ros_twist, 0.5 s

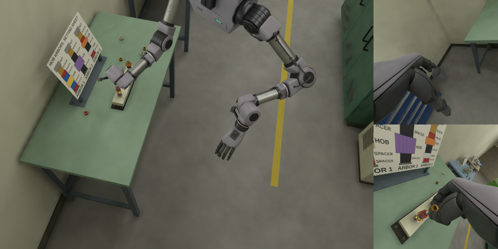R 486 -315 194, 0 0 -100, -59 -81 0, 14, tips 15 31 124, 22 60 126, 5 60 125, -12 43 55, -28 40 51. L 408 432 305, 0 0 -100, -100 0 0, 96, tips 15 12 123, 26 -105 124, 5 -106 125, -16 -106 122, -40 -102 103. Base. Camera 1055 725 1677, -38 -32 -87, -69 72 3

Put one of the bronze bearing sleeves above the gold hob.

right_twist: {linear: {x: 0.000, y: 0.000, z: -0.047}, angular: {x: 0.00, y: 0.00, z: 0.00}}
right_gripper: {position: 0.000}
right_thumb: {thumb_x: 0.000, thumb_y: 0.000, thumb_z: 0.000}
right_index: {index_x: 0.000, index_y: 0.000, index_z: 0.000}
right_middle: {middle_x: 0.000, middle_y: 0.000, middle_z: 0.000}
right_ring: {ring_x: 0.000, ring_y: 0.000, ring_z: 0.000}
right_little: {little_x: 0.000, little_y: 0.000, little_z: 0.000}
left_twist: {linear: {x: 0.000, y: 0.000, z: 0.000}, angular: {x: 0.00, y: 0.00, z: 0.00}}
left_gripper: {position: 0.096}
left_thumb: {thumb_x: 0.000, thumb_y: 0.000, thumb_z: 0.000}
left_index: {index_x: 0.000, index_y: 0.000, index_z: 0.000}
left_middle: {middle_x: 0.000, middle_y: 0.000, middle_z: 0.000}
left_ring: {ring_x: 0.000, ring_y: 0.000, ring_z: 0.000}
left_little: {little_x: 0.000, little_y: 0.000, little_z: 0.000}
cmd_vel: {linear: {x: 0.000, y: 0.000}, angular: {z: 0.000}}
